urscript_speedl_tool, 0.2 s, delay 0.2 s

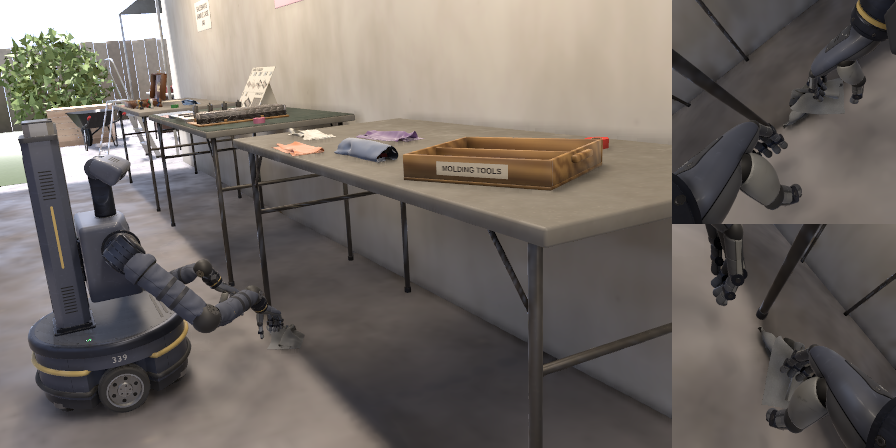R -352 1017 2349, -6 100 2, 46 1 89, 56, tips 15 12 125, 21 82 126, 4 83 125, -12 83 122, -28 85 109. L -496 967 2445, -4 99 -12, -90 -9 -42, 56, tips 15 -12 124, 21 -83 126, 4 -83 126, -13 -83 121, -27 -84 110. Base. Camera 1086, -2 25 97, 100 8 0

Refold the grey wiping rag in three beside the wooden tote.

speedl(in_tool([-0.012, 0.048, 0.033, 0.00, -0.01, -0.27]), a=5) # right
rq_move(106) # right
set_thumb([0.000, 0.000, 0.000]) # right
set_index([0.000, 0.000, 0.000]) # right
set_middle([0.000, 0.000, 0.000]) # right
set_ring([0.000, 0.000, 0.000]) # right
set_little([0.000, 0.000, 0.000]) # right
speedl(in_tool([0.000, 0.000, 0.000, 0.00, 0.00, 0.00]), a=5) # left
rq_move(106) # left
set_thumb([0.000, 0.000, 0.000]) # left
set_index([0.000, 0.000, 0.000]) # left
set_middle([0.000, 0.000, 0.000]) # left
set_ring([0.000, 0.000, 0.000]) # left
set_little([0.000, 0.000, 0.000]) # left
set_base([0.000, 0.000, 0.00])
